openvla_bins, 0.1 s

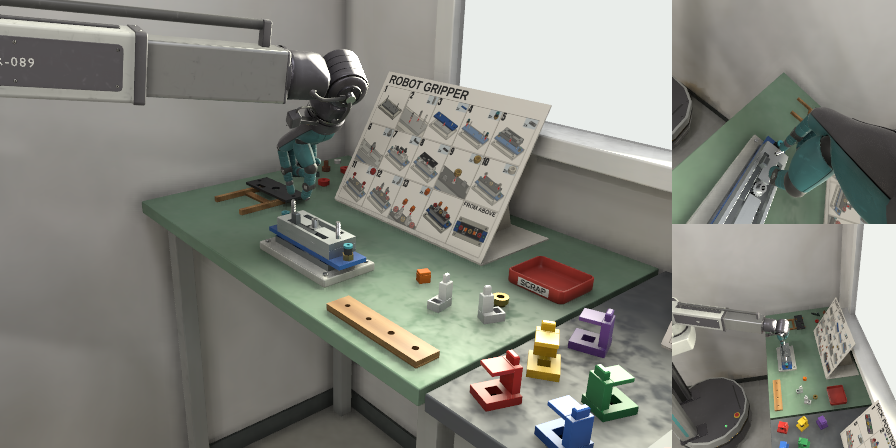R -66 -60 1214, 3 94 34, -63 -25 74, 11, tips 15 27 122, 15 68 123, 6 37 87, -8 31 78, -18 32 70. Base. Camera 529, 0 -93 -38

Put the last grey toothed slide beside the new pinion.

128 128 128 128 128 128 29 128 128 128 128 128 128 128 128 128 128 128 128 128 128 128 128 128 128
